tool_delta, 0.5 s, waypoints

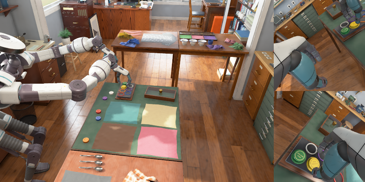R -116 973 1621, -1 100 0, 99 1 -16, 50, tips 21 23 153, 30 93 154, 5 93 154. L -259 924 1884, 0 100 1, -99 0 15, 54, tips 22 -21 154, 30 -95 155, 6 -96 154. Base. Camera 1849, 0 55 84, 100 0 0

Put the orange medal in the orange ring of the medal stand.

R318468493499501500506t500497500i500503500m500503500 L500500500500500500501t500500500i500500500m500500500
